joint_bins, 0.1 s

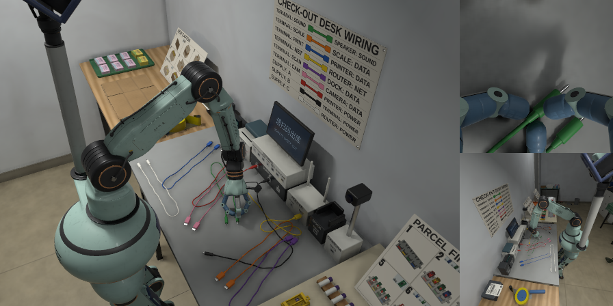R joints -5 52 110 134 -38 39, 400 -76 5, -18 -46 -87, -96 -9 25, 16, tips 0 -16 132, 14 8 132, -14 8 132. Torso joints 322. Base. Camera -78 -919 1112, 36 68 -63, 88 -47 0

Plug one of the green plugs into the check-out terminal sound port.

128 128 128 128 128 128 15 128 129 128 127 128 128 129 128 128 128 128 128 128
